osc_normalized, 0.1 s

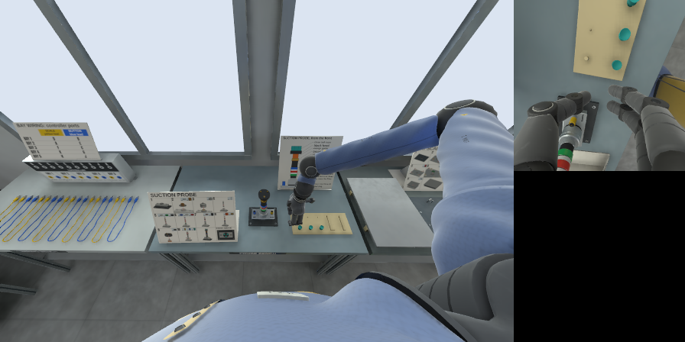R 527 -267 101, 0 6 -100, -100 3 0, 28, tips 0 -26 177, 15 24 178, -15 24 178. Base. Head -9 48. Camera 134 -21 948, 66 -10 -75, -16 -99 0

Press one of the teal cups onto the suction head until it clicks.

[-0.052, -0.063, -0.014, -0.027, -0.003, -0.055, 0.64, 0.000, 0.000, 0.000, 0.000, 0.000, 0.000, 0.000, 0.000, 0.000, 0.000, 0.000, 0.000, 0.000, 0.000]
